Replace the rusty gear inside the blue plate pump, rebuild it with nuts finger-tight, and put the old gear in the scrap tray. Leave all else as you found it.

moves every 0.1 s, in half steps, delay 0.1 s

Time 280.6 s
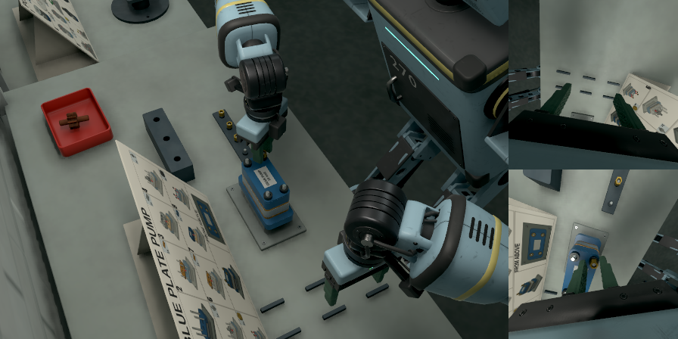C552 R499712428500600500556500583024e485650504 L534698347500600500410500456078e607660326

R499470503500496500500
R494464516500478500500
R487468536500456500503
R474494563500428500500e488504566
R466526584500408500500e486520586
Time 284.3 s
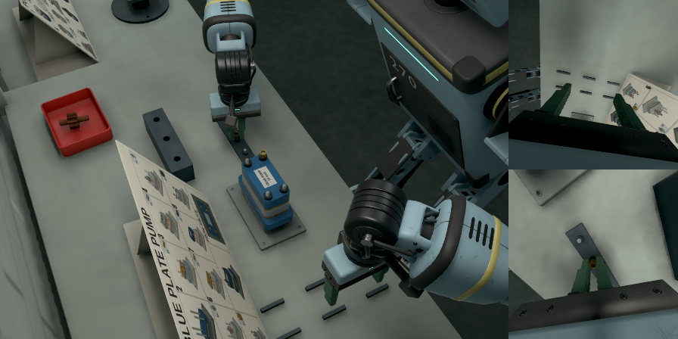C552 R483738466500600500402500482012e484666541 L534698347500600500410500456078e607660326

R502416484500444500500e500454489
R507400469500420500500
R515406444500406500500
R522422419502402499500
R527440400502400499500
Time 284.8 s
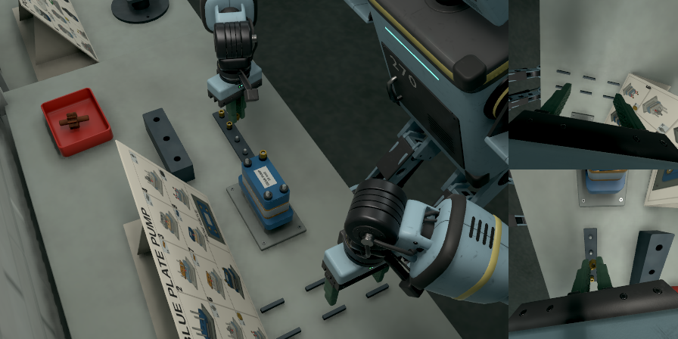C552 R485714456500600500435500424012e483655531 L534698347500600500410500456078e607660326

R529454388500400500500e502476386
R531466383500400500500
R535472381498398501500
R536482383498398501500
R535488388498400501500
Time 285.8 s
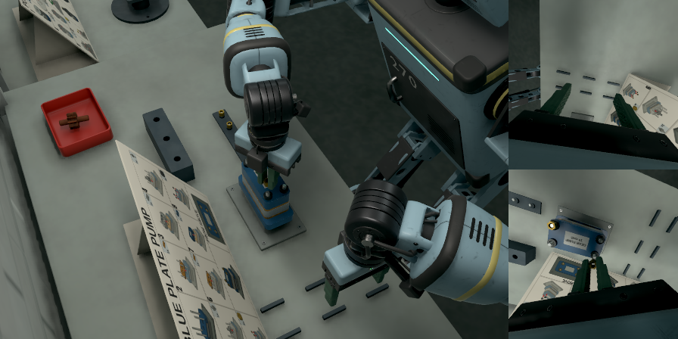C552 R501706403500600500592500461012e494657480 L534698347500600500410500456078e607660326

R497516503500452500500
R499506503500476500500
R500502500
hold
hold
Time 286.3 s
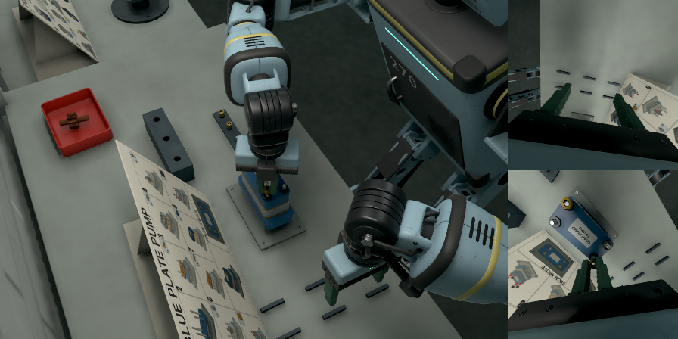C552 R501709403500600500600500491012e494658480 L534698347500600500410500456078e607660326

R501502502e500494500
R502506504500504500500
R501508502500522500500
R500510500500540500500
R500508500500548500500
R501506502500546500500
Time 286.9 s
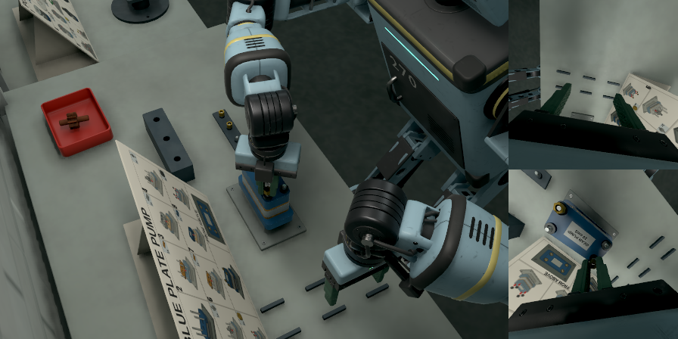C552 R501711403500600500596500471012e493658480 L534698347500600500410500456078e607660326

R498504501500530500500
hold
hold
hold
R498504501500548500500
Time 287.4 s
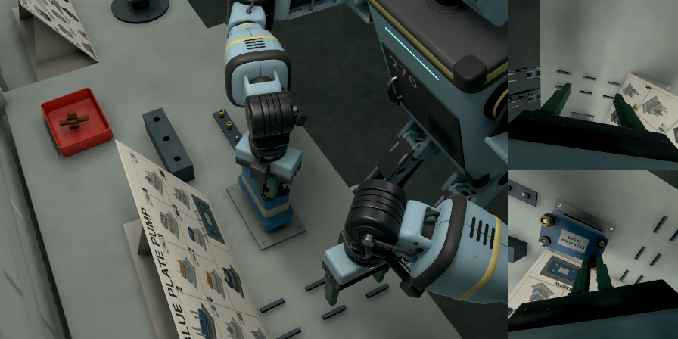C552 R501711403500600500589500454012e493658480 L534698347500600500410500456078e607660326

R499504503500596500500
R501504502500612500500
R501504502500616500500
R501504502500614500500e501490502
R501504502500616500500
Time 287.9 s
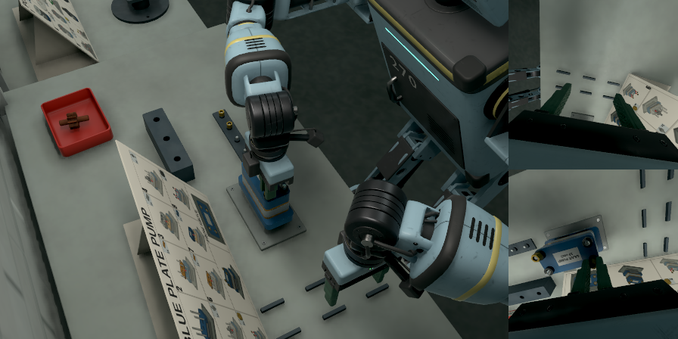C552 R501711403500600500530500405012e493657480 L534698347500600500410500456078e607660326

R501504502502614499500
R502504504502614499500
R500504504500616500500
R500504504500614500500
R500504504500614500500e501488502
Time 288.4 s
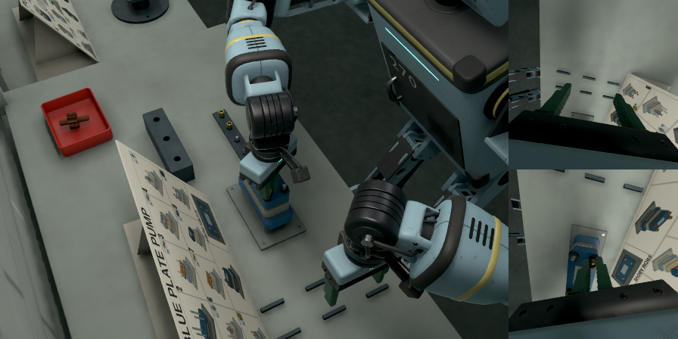C552 R501711403500600500422499438012e494655480 L534698347500600500410500456078e607660326

R502502504502614499500
R502502504502616499500
R502502504500614500500
R502502504500616500500
R502502504501614497500
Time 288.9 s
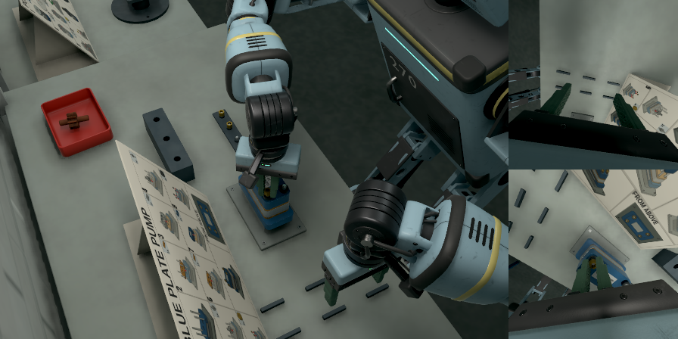C552 R501711403499600499408500539012e494652480 L534698347500600500410500456078e607660326

R502502504501616497500
R502502504502616499500e504484500
R502502504502614499500
R503502503502614499500
R503502503502616499500
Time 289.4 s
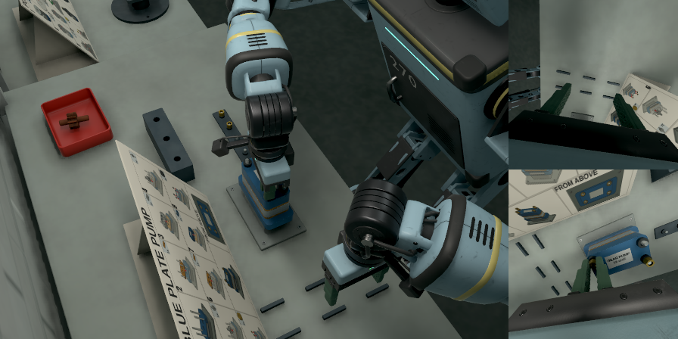C552 R501711404500600500493500600012e495648480 L534698347500600500410500456078e607660326

R502502504502612499500
R502502504502598499500
R502502504500582500515e506482498
R502502504500546500513
R500500500500516500500
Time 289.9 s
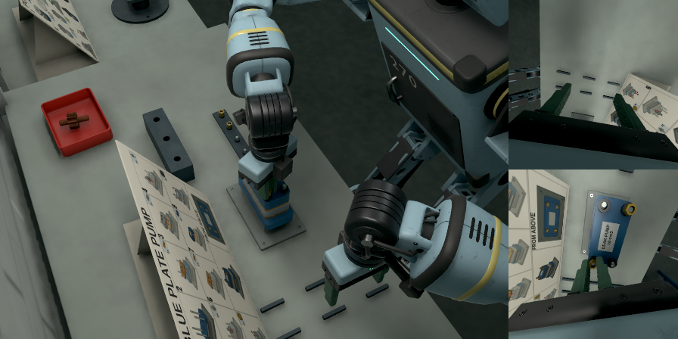C552 R501711404500600500574500568026e496645480 L534698347500600500410500456078e607660326

hold
hold
hold
R501500502500448500500
R501500502500400500500
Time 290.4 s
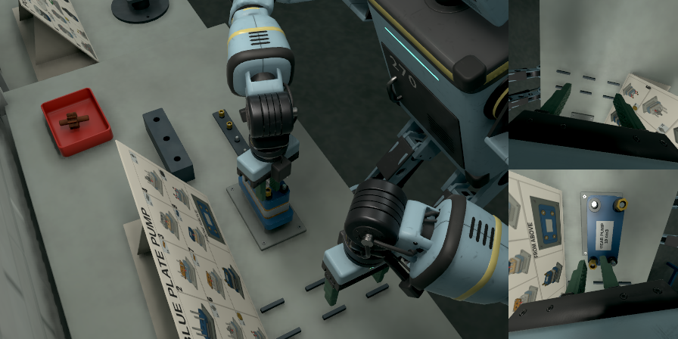C552 R501711404500600500572500569025e496645480 L534698347500600500410500456078e607660326

R500500500500384500500
R500500500502380499500
R500500500500380500500
R500500500500380500500
R499500498500384500500
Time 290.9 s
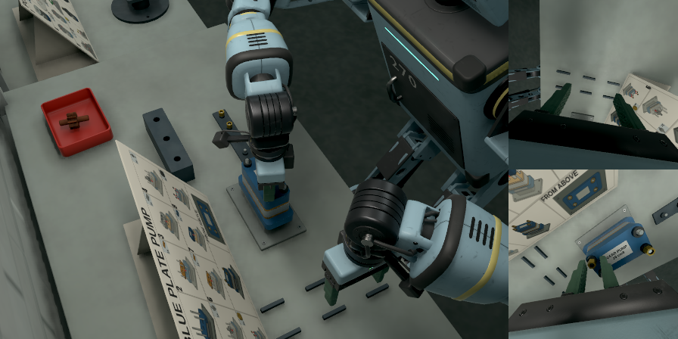C552 R501711404500600500470500595025e495650481 L534698347500600500410500456078e607660326

R500500500500384500500
R500500500500380500500
R500500500500380500500
R500500500500382500500e499506498
R500500500500384500500
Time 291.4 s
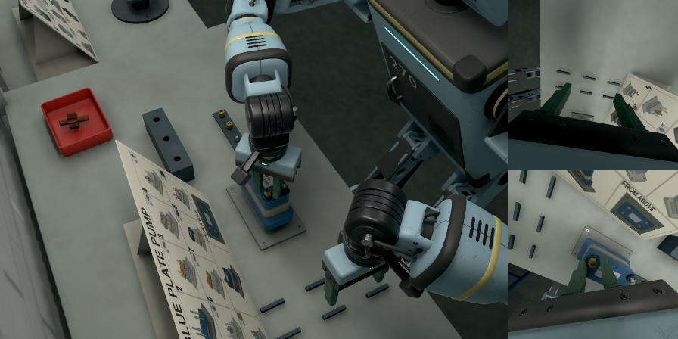C552 R501711404500600500401500514025e494653480 L534698347500600500410500456078e607660326

R500500500500384500500
R500500500500382500500
R498500501500384500500
R498500501500388500500
R500500500500386500500
